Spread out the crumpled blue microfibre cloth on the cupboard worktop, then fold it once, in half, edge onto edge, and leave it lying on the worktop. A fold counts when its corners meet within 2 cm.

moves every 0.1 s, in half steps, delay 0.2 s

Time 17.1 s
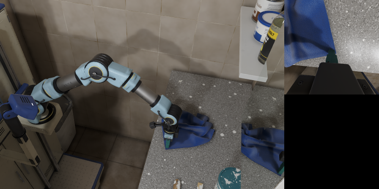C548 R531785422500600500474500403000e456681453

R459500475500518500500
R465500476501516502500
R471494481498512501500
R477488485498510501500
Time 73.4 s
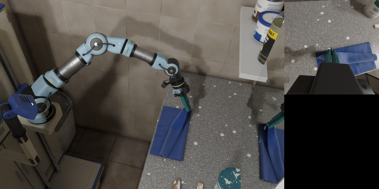C548 R560762466542584465444493417004e447685502

R462504516487526485500
R462510516487526485500
R461518518488526484500
R464524519489526486500
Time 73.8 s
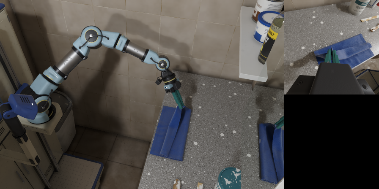C548 R551763469543574449428494431004e439691518

R469528515489522488500
R473532515490518490500
R477540512493516490500
R481546511494514492500
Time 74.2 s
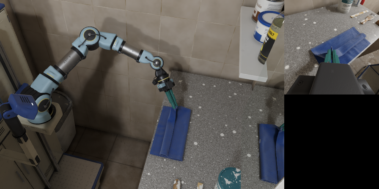C548 R544769473541566437417497444004e434704531

R486540508495510494500
R492530506496508495500
R496514501
hold
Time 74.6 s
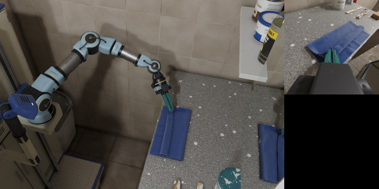C548 R541778475539561431413500451004e432715537

R499498498
hold
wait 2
R499498498500500500540
R499498498500500500540
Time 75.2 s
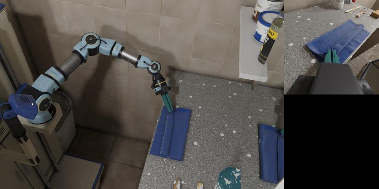C548 R541779475539561431413500451004e432715537

R498498501500500500540
R498498501500500500540
R499498498500500500540
R499498498502500499540
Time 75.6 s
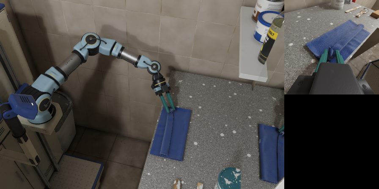C548 R541779476539561431413500451034e432715537

R499498498502500499533
R500498500500500500500
hold
hold
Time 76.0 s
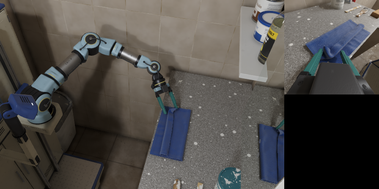C548 R541779475539562431413500451070e432715537

hold
hold
hold
hold
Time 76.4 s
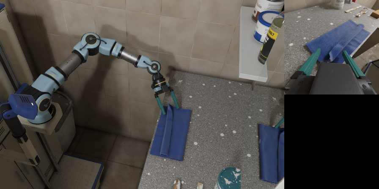C548 R541779476539562431413500451076e432715537

R496490505
R489476515
R484464522501498502500
R483458520504494505500
